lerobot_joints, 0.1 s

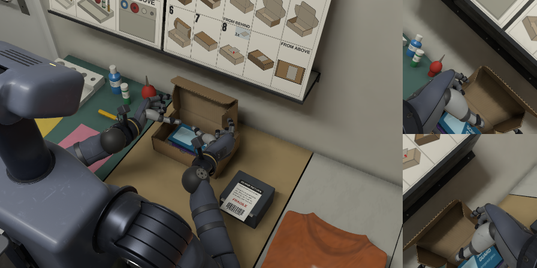R joints 11 23 -42 109 141 44 -33, 573 -63 159, 69 69 -21, 71 -71 -1, 67, tips 15 -12 123, 15 96 126, 6 43 74, -10 40 66, -21 39 59. L joints 6 20 -34 109 -34 -37 136, 574 76 159, 68 -70 -21, -72 -69 1, 68, tips 15 12 123, 15 -98 125, 7 -43 75, -10 -40 66, -21 -39 60. Torso joints 748. Base. Camera -189 -482 1135, 56 34 -76, 50 -87 -2
{"right_j1.pos": 11.1, "right_j2.pos": 23.3, "right_j3.pos": -42.3, "right_j4.pos": 108.8, "right_j5.pos": 141.2, "right_j6.pos": 43.8, "right_j7.pos": -33.3, "right_grip.pos": 70, "right_thumb_x.pos": 14.9, "right_thumb_y.pos": -12.0, "right_thumb_z.pos": 122.9, "right_index_x.pos": 15.1, "right_index_y.pos": 96.2, "right_index_z.pos": 125.6, "right_middle_x.pos": 5.8, "right_middle_y.pos": 43.2, "right_middle_z.pos": 74.1, "right_ring_x.pos": -9.5, "right_ring_y.pos": 39.7, "right_ring_z.pos": 66.3, "right_little_x.pos": -21.4, "right_little_y.pos": 39.4, "right_little_z.pos": 59.2, "left_j1.pos": 6.1, "left_j2.pos": 20.1, "left_j3.pos": -33.7, "left_j4.pos": 109.5, "left_j5.pos": -33.6, "left_j6.pos": -37.2, "left_j7.pos": 136.3, "left_grip.pos": 70, "left_thumb_x.pos": 14.7, "left_thumb_y.pos": 12.2, "left_thumb_z.pos": 122.6, "left_index_x.pos": 14.9, "left_index_y.pos": -97.6, "left_index_z.pos": 125.5, "left_middle_x.pos": 6.7, "left_middle_y.pos": -43.3, "left_middle_z.pos": 74.5, "left_ring_x.pos": -9.8, "left_ring_y.pos": -40.3, "left_ring_z.pos": 66.2, "left_little_x.pos": -21.0, "left_little_y.pos": -38.8, "left_little_z.pos": 60.0, "t1.pos": 747.9, "forward.pos": 0.0, "left.pos": 0.0, "turn_left.pos": 0.0}

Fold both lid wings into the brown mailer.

{"right_j1.pos": 12.4, "right_j2.pos": 26.4, "right_j3.pos": -43.1, "right_j4.pos": 108.8, "right_j5.pos": 144.4, "right_j6.pos": 39.4, "right_j7.pos": -33.5, "right_grip.pos": 67, "right_thumb_x.pos": 14.9, "right_thumb_y.pos": -11.9, "right_thumb_z.pos": 122.9, "right_index_x.pos": 16.1, "right_index_y.pos": 91.8, "right_index_z.pos": 126.5, "right_middle_x.pos": 5.8, "right_middle_y.pos": 43.3, "right_middle_z.pos": 74.1, "right_ring_x.pos": -9.5, "right_ring_y.pos": 39.8, "right_ring_z.pos": 66.5, "right_little_x.pos": -21.1, "right_little_y.pos": 39.5, "right_little_z.pos": 59.0, "left_j1.pos": 7.7, "left_j2.pos": 24.0, "left_j3.pos": -34.9, "left_j4.pos": 109.5, "left_j5.pos": -28.4, "left_j6.pos": -33.8, "left_j7.pos": 135.4, "left_grip.pos": 68, "left_thumb_x.pos": 14.7, "left_thumb_y.pos": 11.6, "left_thumb_z.pos": 123.1, "left_index_x.pos": 15.3, "left_index_y.pos": -92.2, "left_index_z.pos": 126.5, "left_middle_x.pos": 6.6, "left_middle_y.pos": -43.1, "left_middle_z.pos": 74.0, "left_ring_x.pos": -9.9, "left_ring_y.pos": -40.4, "left_ring_z.pos": 65.8, "left_little_x.pos": -20.8, "left_little_y.pos": -38.7, "left_little_z.pos": 60.0, "t1.pos": 748.0, "forward.pos": 0.0, "left.pos": 0.0, "turn_left.pos": 0.0}
